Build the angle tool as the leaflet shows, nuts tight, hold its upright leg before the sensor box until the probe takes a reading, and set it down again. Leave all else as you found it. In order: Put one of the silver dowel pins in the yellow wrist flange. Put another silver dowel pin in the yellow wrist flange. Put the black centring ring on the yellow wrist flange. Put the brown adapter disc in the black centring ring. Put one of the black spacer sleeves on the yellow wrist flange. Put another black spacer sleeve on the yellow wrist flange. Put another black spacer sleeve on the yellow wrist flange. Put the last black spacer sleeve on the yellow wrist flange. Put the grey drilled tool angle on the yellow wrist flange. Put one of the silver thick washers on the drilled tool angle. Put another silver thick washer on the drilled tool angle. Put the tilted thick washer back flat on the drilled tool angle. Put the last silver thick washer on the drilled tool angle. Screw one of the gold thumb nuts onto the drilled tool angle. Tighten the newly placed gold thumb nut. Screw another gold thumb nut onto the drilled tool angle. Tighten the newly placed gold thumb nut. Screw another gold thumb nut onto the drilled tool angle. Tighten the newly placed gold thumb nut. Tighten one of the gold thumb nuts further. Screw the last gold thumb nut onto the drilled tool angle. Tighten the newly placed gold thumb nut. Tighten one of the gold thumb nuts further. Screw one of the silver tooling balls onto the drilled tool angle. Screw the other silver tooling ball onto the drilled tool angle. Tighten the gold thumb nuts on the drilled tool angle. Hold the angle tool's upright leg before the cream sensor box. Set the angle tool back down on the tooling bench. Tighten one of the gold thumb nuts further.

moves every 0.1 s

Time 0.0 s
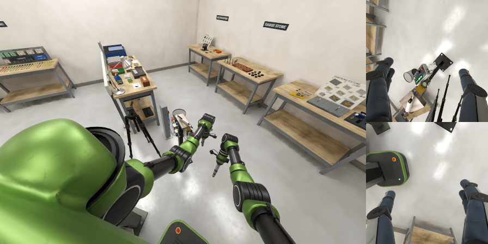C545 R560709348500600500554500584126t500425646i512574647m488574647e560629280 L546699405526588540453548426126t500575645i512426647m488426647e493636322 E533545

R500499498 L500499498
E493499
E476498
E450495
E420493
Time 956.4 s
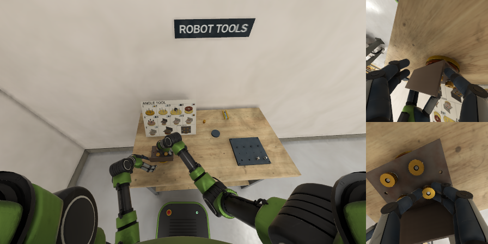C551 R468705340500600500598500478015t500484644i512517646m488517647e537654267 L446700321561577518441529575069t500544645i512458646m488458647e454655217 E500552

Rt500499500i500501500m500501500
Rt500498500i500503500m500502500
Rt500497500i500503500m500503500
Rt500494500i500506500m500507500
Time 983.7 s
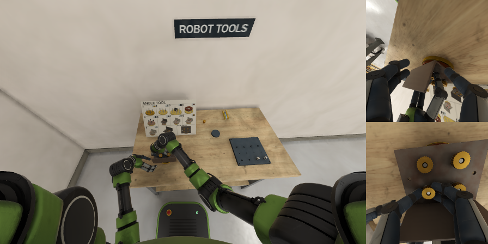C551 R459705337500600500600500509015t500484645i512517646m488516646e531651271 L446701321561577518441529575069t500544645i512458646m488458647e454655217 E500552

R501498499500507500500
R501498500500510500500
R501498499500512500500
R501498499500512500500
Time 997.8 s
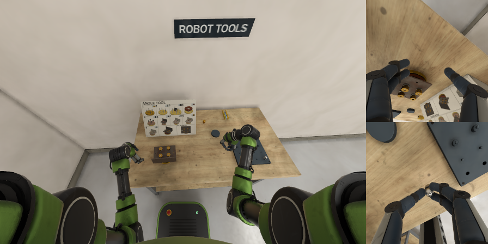C551 R571694348503600499590497457007t500489645i512513646m488513646e560657261 L423698335522597513449500586069t500544645i512458646m488458647e447658232 E500552

R432500500500497499500
R431498498500496499500
R431497498500495499500
R430498496500495500500
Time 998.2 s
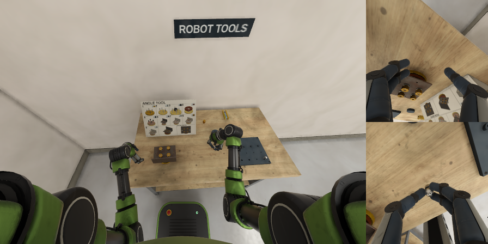C551 R550694348505600498592495461007t500489645i512513646m488513646e556657259 L423698335522597513449500586069t500544645i512458646m488458647e448658232 E500552

R429501495500496500500
R428501495500496500500
R427501495500496499500
R427499495500496499500
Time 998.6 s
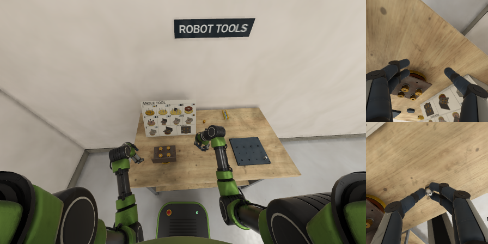C551 R527695347506600498593493465007t500489645i512513646m488513646e552658258 L423698335522597513449500586069t500544645i512458646m488458647e448658232 E500552

R428498494499496499500
R430498495499496500500
R431498496500496500500
R432498496500496500500
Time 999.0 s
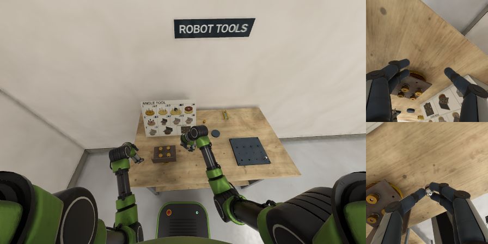C551 R505694346508600498595492469007t500489645i512513646m488513646e548657262 L423698335522597513449500586069t500544645i512458646m488458647e448658232 E500552

R432498497500496499500
R432498497500496499500
R431498497500495499500
R431499496500494499500
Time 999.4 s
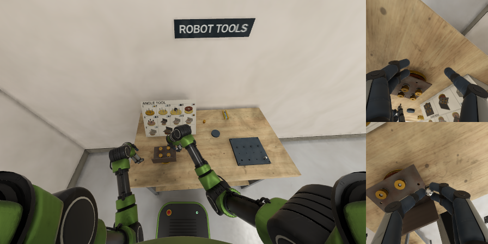C551 R483694345510599498596490474007t500489645i512513646m488513646e540654268 L423698335522597513449500586069t500544645i512458646m488458647e448658232 E500552

R434499496500493500500
R438498496500493500500
R444497496500494501500
R449497496500494501500
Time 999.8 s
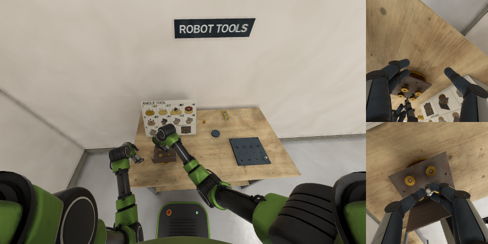C551 R464694344511599498598489481006t500489645i512513646m488513646e530650274 L423698334522597513449500586069t500544645i512458646m488458647e448658231 E500552

R455497495500495501500
R461498495500496501500
R469503497501497501500
R476507498
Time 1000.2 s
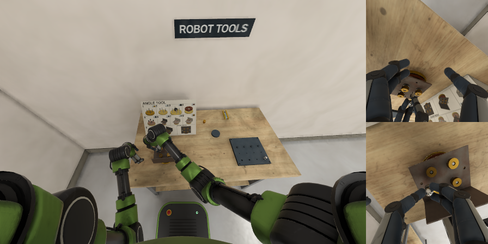C551 R452694343510599499598489485006t500489645i512513646m488513646e523646278 L423698334522597513449500586069t500544645i512458646m488458647e448658231 E500552

R485510499
R491509499
R497507499
hold
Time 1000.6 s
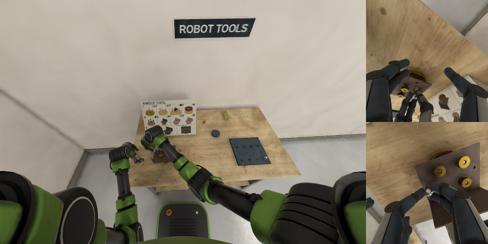C551 R448697343510599499598490486006t500489645i512513646m488513646e520645279 L423698334522597513449500586069t500544645i512458646m488458647e448658231 E500552

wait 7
R502499499
hold
hold
R502499499t500512495i500487495m500488495
hold
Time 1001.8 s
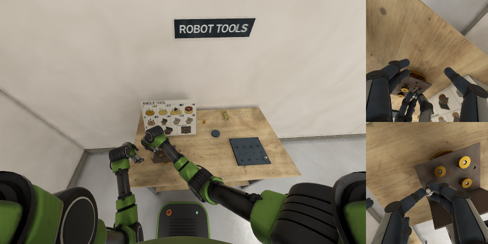C551 R448697343510600499598490486006t500489645i512513646m488513646e520645278 L423698334522597513449500586069t500544645i512458646m488458647e448658231 E500552

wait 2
R501500499
hold
R501502498
R501503498
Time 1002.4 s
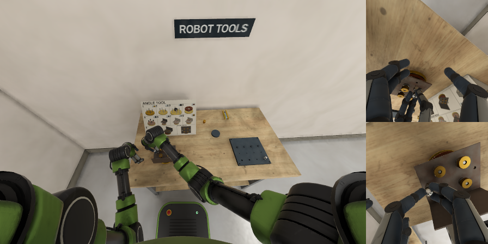C551 R449698343510600499598490486006t500489645i512513646m488513646e521645278 L423698334522597513449500586069t500544645i512458646m488458647e448658231 E500552

R501504498
R501504498
R501503498
R501503499
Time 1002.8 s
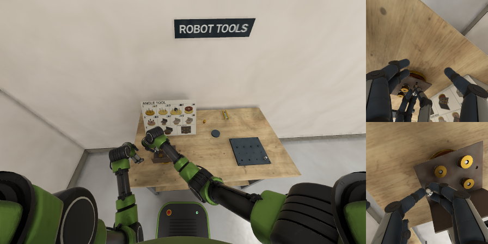C551 R449699342510600499598490486006t500489645i512513646m488513646e521645278 L423698334522597513449500586069t500544645i512458646m488458647e448658231 E500552

hold
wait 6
R501500499
hold
R501501499
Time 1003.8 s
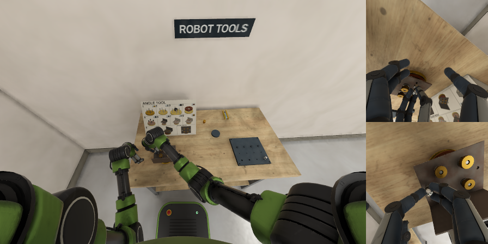C551 R449700343510600499598490486006t500489645i512513646m488513646e521645278 L423698334522597513449500586069t500544645i512458646m488458647e448658231 E500552

hold
R501501499
hold
R500501499
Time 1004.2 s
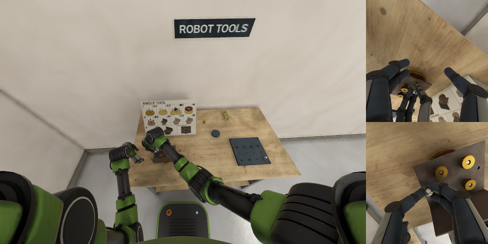C551 R449701343510600499598490486001t500492644i512510645m488510645e521645278 L423698334522597513449500586069t500544645i512458646m488458647e448658231 E500552

R501501499t500512494i500492497m500492497
R501501499
R502501499
Rt500509496m500493498
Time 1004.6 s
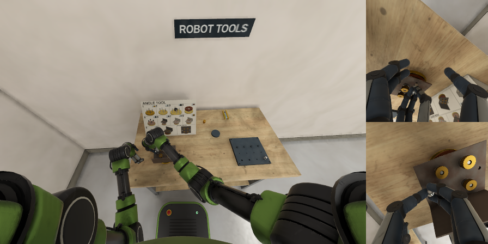C551 R449701343510600499598490486000t500496642i512507644m488508644e521645278 L423698334522597513449500586069t500544645i512458646m488458647e448658231 E500552

hold
hold
Ri500495498m500494498
Rt500504499m500495498
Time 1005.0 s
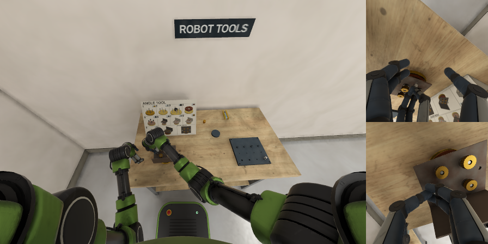C551 R449701343510600499598490486000t500502639i512503643m488504643e521645278 L423698335522597513449500586069t500544645i512458646m488458647e448658232 E500552

Ri500497499
Rt500502500i500497500m500497499
Rt500491506i500503504m500503504
hold
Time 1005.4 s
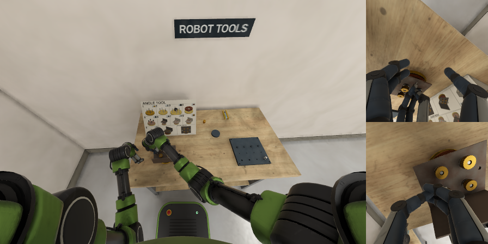C551 R449701343510599499598490486000t500503640i512501643m488501643e521645278 L423698335522597513449500586069t500544645i512458646m488458647e448658231 E500552

Ri500505503m500506503
Rt500502499i500498499m500499499
Rt500510495i500493496m500493496
Rt500513494i500490496m500490496
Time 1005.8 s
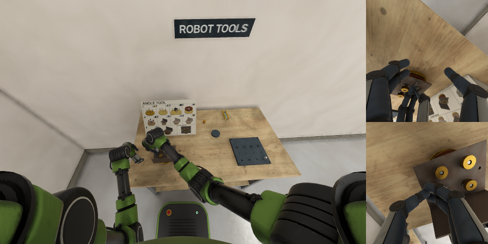C551 R449701343510599499598490486000t500498643i512504645m488504645e521645278 L423698335522597513449500586069t500544645i512458646m488458647e448658232 E500552

hold
R500498499t500507496
R500497499t500504498i500496498m500496498
R499495499t500502499i500497499m500497499
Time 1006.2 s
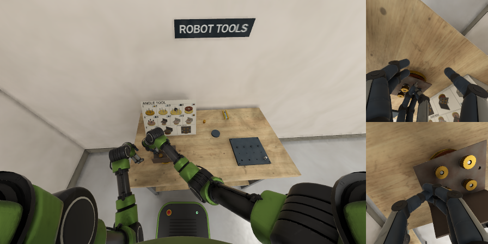C551 R449701343510600499598490486000t500503642i512500644m488501644e521645278 L423698334522597513449500586069t500544645i512458646m488458646e448658231 E500552

R498494499t500503499
R498493499t500503499
R499492499t500501499i500498499m500498499
R501490499t500499500i500499500m500499500
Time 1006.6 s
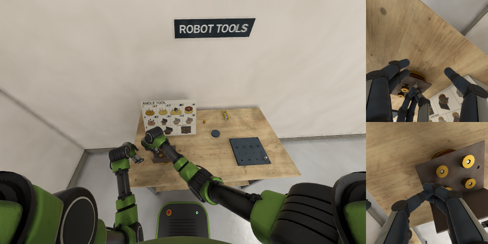C551 R448699342510600499598490486000t500502642i512501645m488501645e520645278 L423698334522597513449500586069t500544645i512458646m488458646e448658231 E500552

R503489499t500500499
R503491499t500503499i500497499m500497499
hold
Rt500503499
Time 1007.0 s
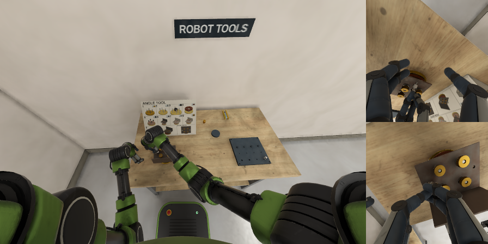C551 R448697342510600499598490486000t500501643i512500645m488501645e520645278 L423698335522597513449500586069t500544645i512458646m488458647e448658231 E500552

Rt500499500i500500499m500501500
Rt500498501i500501500
Rt500501500i500499500m500499500
Rt500504498i500496498m500496498
Rt500502499i500497499m500497499
Rt500499500i500499500m500500499
Rt500499500i500499500m500499500
Rt500501499
Rt500503499i500497499m500497499
Rt500502499i500498499m500498499
Rt500501500i500499499m500499499
Rt500500501i500500499m500500499
Rt500501500m500499500
Ri500499499
Rt500500499i500499500m500499500
Rt500499500m500500499
Rm500499499
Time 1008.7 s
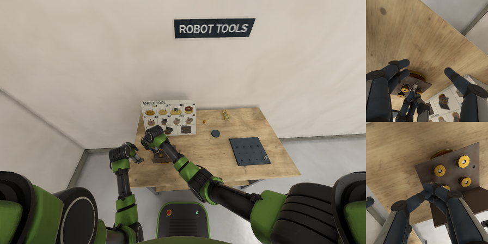C551 R448697342510600499598490486000t500501642i512500645m488501645e520645278 L423698335522597513449500586069t500544645i512458646m488458647e448658231 E500552

Rt500502499i500497499m500497499
Rt500503498i500497498
Rt500503499i500497499
Rt500502499i500498499m500499499
hold
Rt500501500i500499500
Rt500502499i500498499m500498499
hold
Rt500501500i500499499m500499500
Ri500499499
R502498499
R503496499t500499500i500500501m500500499
R504493499m500501500
R506492499i500499500m500500499
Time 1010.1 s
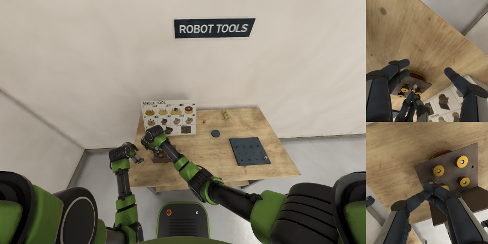C551 R449696342510600499598490486000t500501643i512501646m488501645e521645278 L423698334522597513449500586069t500544645i512458646m488458647e448658231 E500552

R507492499t500501500i500498499m500498500
R505494499t500502499i500498498m500498499
hold
Rt500499500i500500499m500499500
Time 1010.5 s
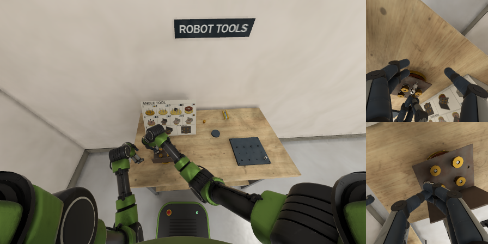C551 R450694342510600499598490486000t500501642i512500645m488501645e521646278 L423698335522597513449500586069t500544645i512458646m488458647e448658231 E500552

Rt500502499i500498499m500498499
Rt500504498i500496498m500496498
hold
R502499499t500502499i500497499m500498499
R504498499t500494501i500505501m500505501
R506497498t500481503i500517502m500517502
R506498498t500475503i500521502m500521502
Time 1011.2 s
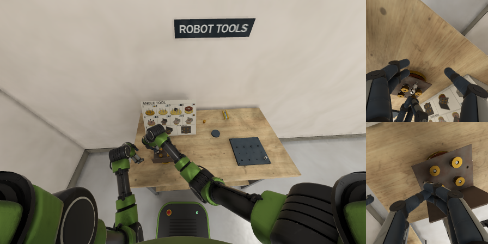C551 R451694342510600499598490486000t500498642i512504645m488504645e522646278 L423698335522597513449500586069t500544645i512458646m488458647e448658231 E500552

R505499498t500476503i500521502m500521502
hold
hold
hold
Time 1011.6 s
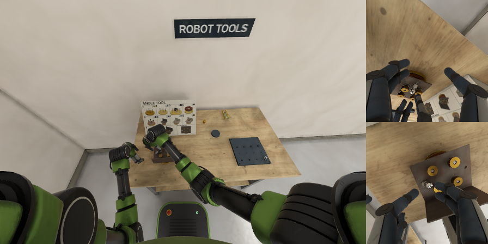C551 R452694342510600499598490486032t500475645i512523647m488524647e522646277 L423698335522597513449500586069t500544645i512458646m488458647e448658231 E500552

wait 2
R502500499500500501500t500505500i500495500m500494500
R503502499500500503500
R505504499500499505500i500495500
R505505498500499507500i500498499m500498499
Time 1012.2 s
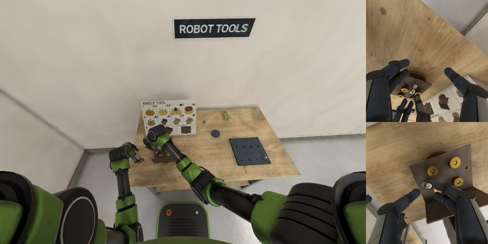C551 R452694342508600499599492486025t500478645i512520647m488520647e524647277 L423698335522597513449500586069t500544645i512458646m488458647e448658231 E500552

R505507498500499507500t500506498i500495498m500495498
R504508498500500506500t500502500i500498500m500498500
R503509499t500505498i500496499m500495499
R502508498t500498501i500502501m500502501
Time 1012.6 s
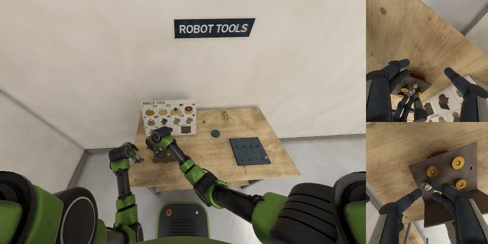C551 R453697342501600499599499487018t500482644i512517646m488516646e527649275 L423698335522597513449500586069t500544645i512458646m488458647e448658231 E500552

Rt500498501
hold
R501500499
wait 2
R502501499
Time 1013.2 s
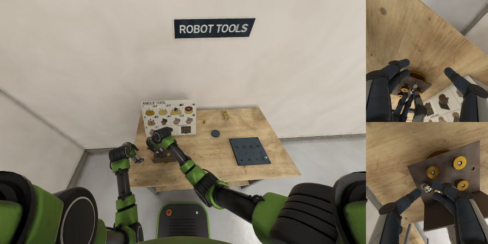C551 R453698342501600499599499486022t500480645i512519646m488519647e527649275 L423698335522597513449500586069t500544645i512458646m488458647e448658232 E500552

R502502499
R502504498
R501504498
R501504498
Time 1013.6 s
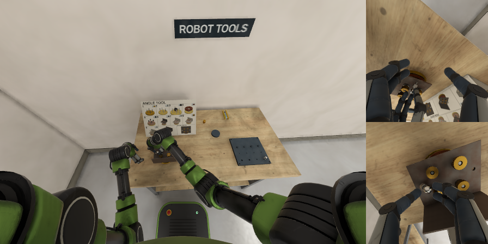C551 R453700342501600499599499486022t500480645i512519646m488519647e527649275 L423698335522597513449500586069t500544645i512458646m488458647e448658231 E500552

R501503498
hold
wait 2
Rt500503500i500497500m500498500
R500499500t500503499i500498499m500498499
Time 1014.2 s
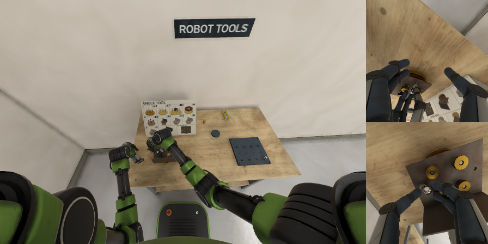C551 R454700341501600499599499486021t500480645i512518646m488518647e527649274 L423698335522597513449500586069t500544645i512458646m488458647e448658232 E500552

Rt500502500i500498500m500498500
Rt500502500i500498500m500498500
Rt500500501i500499501m500499501
R500499500t500502499i500498499m500498499
Rt500499500i500501500m500501500
R499499500i500501500m500501500
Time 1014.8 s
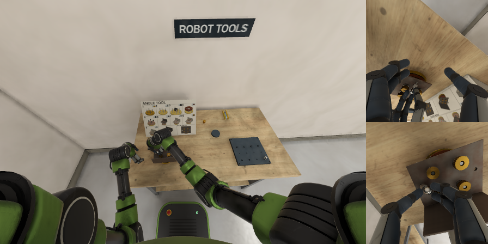C551 R453700342501600499599499486015t500484645i512515646m488515646e527649275 L423698335522597513449500586069t500544645i512458646m488458647e448658232 E500552

Rt500499501
R498499499
R498499499
R498499499
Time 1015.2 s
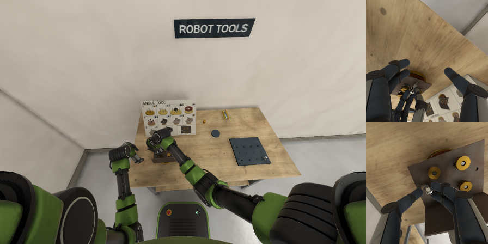C551 R452700342501600499599499486017t500483646i512516646m488517646e527649275 L423698335522597513449500586069t500544645i512458646m488458647e448658231 E500552

R498500500
R498500500m500499500
R498501499m500499500
R498501499
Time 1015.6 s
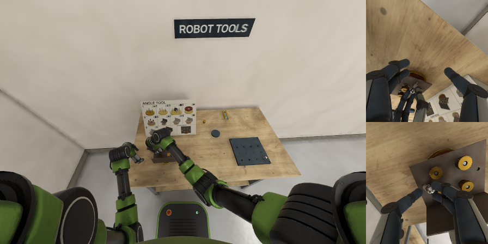C551 R452700342501600499599499486017t500483646i512517646m488517647e526648276 L423698335522597513449500586069t500544645i512458646m488458647e448658232 E500552

hold
Ri500499500
hold
R500500499
hold
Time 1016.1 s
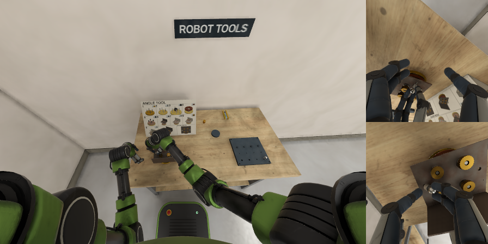C551 R451700342501600499599499486017t500483646i512517646m488517647e526648276 L423698335522597513449500586069t500544645i512458646m488458647e448658232 E500552

hold
R501499499t500497500i500503500m500503500
R502498499501499501500
R503495499502495502500
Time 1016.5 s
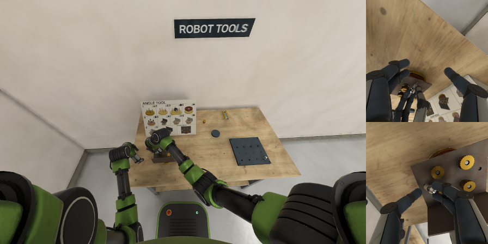C551 R451700342501600499599499487021t500481646i512519646m488518647e526648275 L423698335522597513449500586069t500544645i512458646m488458647e448658232 E500552

R503493499503490504500i500501500
R503491499505485506500
R503491499506482508500
R503492499506481509500
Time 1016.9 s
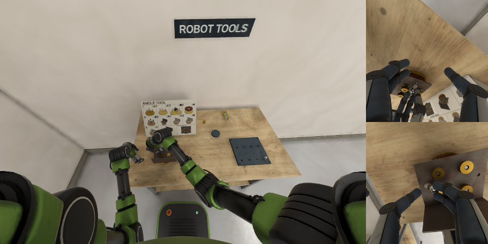C551 R451698342495600504600505500023t500480646i512520647m488520647e528649274 L423698335522597513449500586069t500544645i512458646m488458647e448658232 E500552

R504494498506481509500
R504495498506480508500
R504495498506480508500
R504495498506480508500
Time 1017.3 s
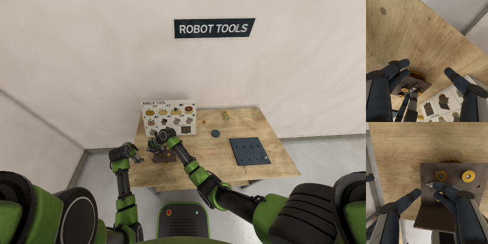C551 R452696342485599508597513522023t500480646i512520647m488520647e531651273 L423698335522597513449500586069t500544645i512458646m488458647e448658232 E500552

R504496498506480509500
R504496498506480509500
R505497498506480509500
R506498497506480508500
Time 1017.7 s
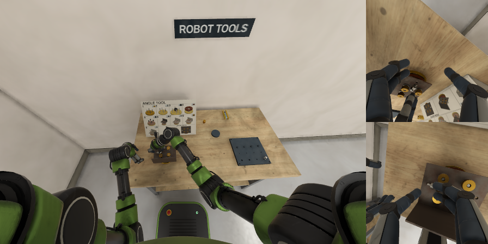C551 R453695342474596510588520543023t500480646i512520647m488520647e533651273 L423698335522597513449500586069t500544645i512458646m488458647e448658232 E500552

R507500497506480508500
R507502498506480508500
R507503498506480509500
R506505498505481508500
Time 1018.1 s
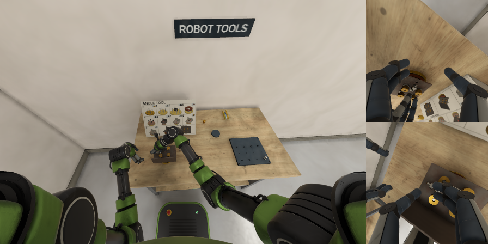C551 R455696341463592509574523563023t500480646i512520647m488520647e535651274 L423698335522597513449500586069t500544645i512458646m488458647e448658232 E500552

R505506498505482508500
hold
R502502499502493503500
hold
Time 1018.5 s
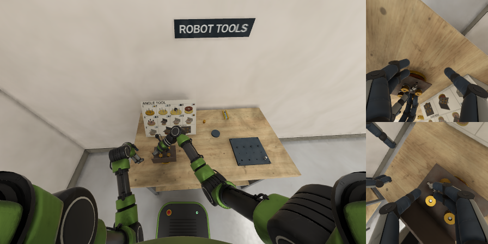C551 R455697341456589507562525574023t500480646i512520647m488520647e535651275 L423698334522597513449500586069t500544645i512458646m488458646e448658231 E500552

hold
hold
R505496499 L498493498t500496500i500504500m500504500
R512492501500501500500 L495488498500499499500t500488500i500512500m500512500
